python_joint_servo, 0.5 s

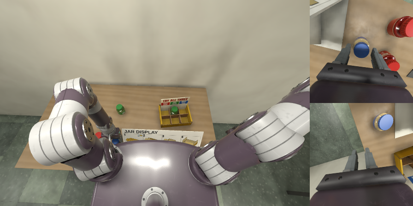R joints 57 29 34 118 -11 0 -37, 207 -412 160, 0 0 -100, 16 99 0, 24. L joints 21 8 88 88 -26 5 11, 212 255 86, -14 -1 -99, -9 100 0, 62. Torso joints 850. Base. Camera 8 1 909, 51 1 -86, 3 -100 0
right.servo_j([0.991, 0.498, 0.591, 2.057, -0.193, -0.006, -0.639])
right.gripper.move(0.024)
left.servo_j([0.362, 0.139, 1.532, 1.528, -0.456, 0.084, 0.184])
left.gripper.move(0.062)
torso.move(0.850)
base.move(0.000, 0.000, 0.000)

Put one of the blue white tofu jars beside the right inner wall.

left.servo_j([0.359, 0.149, 1.556, 1.495, -0.461, 0.082, 0.192])
